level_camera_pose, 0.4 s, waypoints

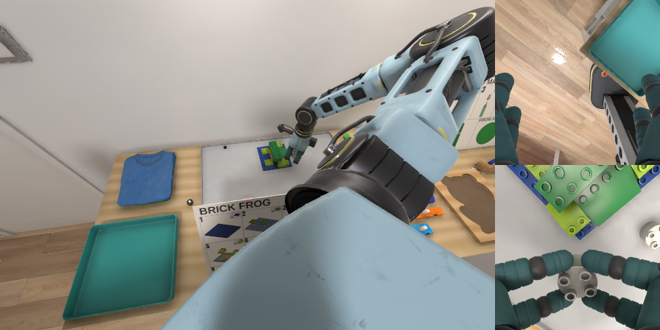R 188 597 460, 0 100 0, 52 -1 85, 5, tips 19 -10 108, 19 11 108, -19 11 108, -19 -11 108. L -528 306 -55, 0 100 0, 67 0 74, 112, tips 19 66 131, 19 -66 131, -19 -66 131, -19 66 131. Base. Head -48 55. Camera 676, 0 82 57, 100 0 0
R547649365500600500552499585005t500500500i500500500m500500500r500500500 L368577236500600500567500574112t500500500i500500500m500500500r500500500 B500500500 E500500

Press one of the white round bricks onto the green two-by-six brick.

R531651370501600500521500598000t500504497i500494495m500493496r500507495
